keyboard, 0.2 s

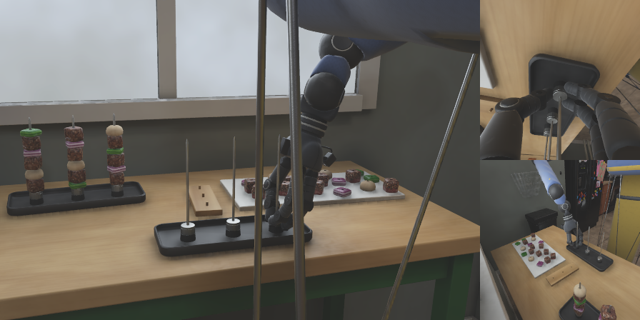R 82 376 970, -33 93 -16, 42 -1 -91, 15, tips 0 -22 177, 15 17 178, -15 15 177. Camera 414, 0 26 97, 100 -2 0

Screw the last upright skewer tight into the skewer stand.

> e22 x15
